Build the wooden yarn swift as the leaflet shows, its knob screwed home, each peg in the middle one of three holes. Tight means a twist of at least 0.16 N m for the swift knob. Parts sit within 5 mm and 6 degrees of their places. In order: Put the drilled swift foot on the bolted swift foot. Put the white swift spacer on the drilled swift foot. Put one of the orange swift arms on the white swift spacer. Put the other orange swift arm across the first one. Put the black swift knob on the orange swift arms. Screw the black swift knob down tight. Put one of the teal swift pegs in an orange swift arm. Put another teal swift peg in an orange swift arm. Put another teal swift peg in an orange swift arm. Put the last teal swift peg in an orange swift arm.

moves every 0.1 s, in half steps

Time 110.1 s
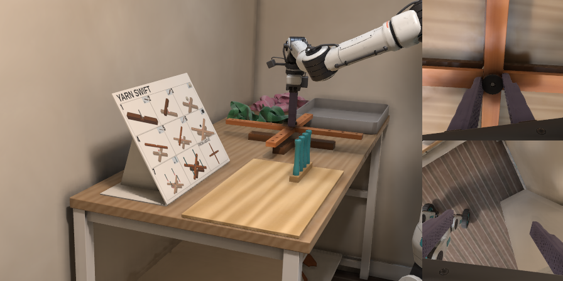C515 R741536776500600499587501550128e795478723 L573613730499600501531499595033e581551657

L500500498500608500500
L500500498500608500500e490482499
L498500498498608500500
L498498498500608500500
L498498498500610502500
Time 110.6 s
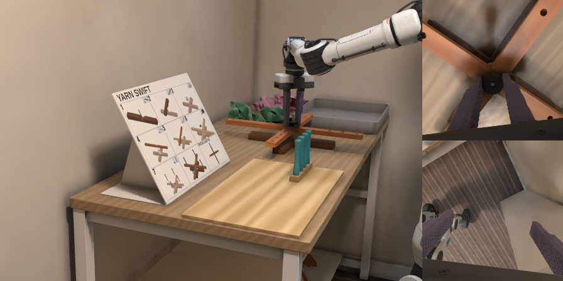C515 R741536776500600499587501550128e795478723 L573613732501600501597499523033e579547656

L498498498500610502500
L498498500500608500500
L498500500500608500500
L500500500500608502500e492484499
L500500500500608502500
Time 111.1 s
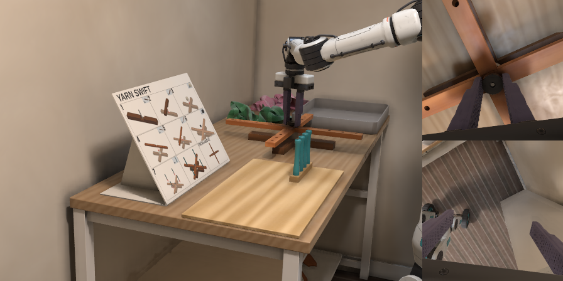C515 R741536776500600499587501550128e795478723 L574613733501600500570500428033e577544656

L498500500500608500500
L500500500500608500500
L500500500502610500500
L500500500502610500500
L500500502500608500500
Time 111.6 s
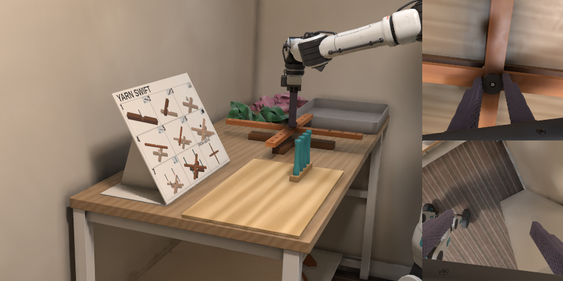C515 R741536776500600499587501550128e795478723 L576613733501600499474500403033e576542657

L500500502500608500500
L500500502502608500500e494484499
L500500502502608500500
L500500502500602500500
L500498502500564500500
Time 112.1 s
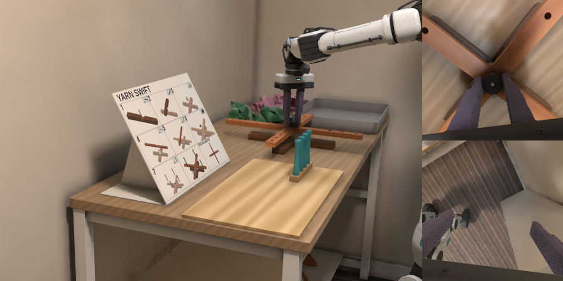C515 R741536776500600499587501550128e795478723 L576613731500600499405499470033e576539657

hold
hold
hold
L500498500502500500515
L500498500502500500508
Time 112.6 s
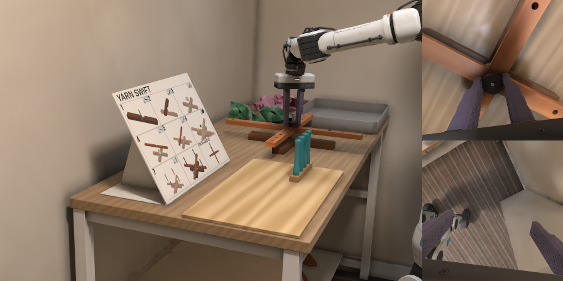C515 R741536776500600499587501550128e795478723 L576613731500600499402499479033e576539657

hold
hold
hold
L500500500
L500502500500478500500
